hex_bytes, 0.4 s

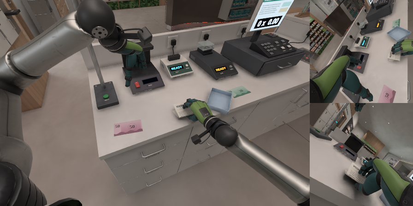R 155 504 434, -24 77 59, -29 -64 71, 30, tips 15 24 125, 21 69 126, 4 70 125, -13 69 123, -29 72 111. L -66 279 416, 0 100 0, -39 0 -92, 96, tips 15 12 123, 21 -106 124, 4 -106 125, -13 -107 122, -28 -104 102. Camera 1453, 0 72 70, 100 0 0

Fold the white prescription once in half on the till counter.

7E078C6FD8C77F57F98507FE7EE7FF80082180480082C80A7FA8127FB8078107F9800800800800800800000800800800800800800800800800800800800800800800
